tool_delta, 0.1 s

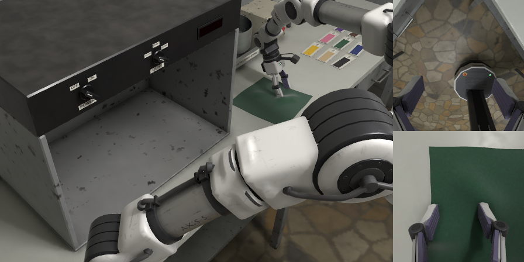R 347 934 1320, 39 89 -24, -52 0 -85, 59. L -99 680 303, 0 100 0, -5 0 100, 96. Camera 1800, 1 66 75, 100 -1 0

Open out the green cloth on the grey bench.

R523503512495509509499 L500500500
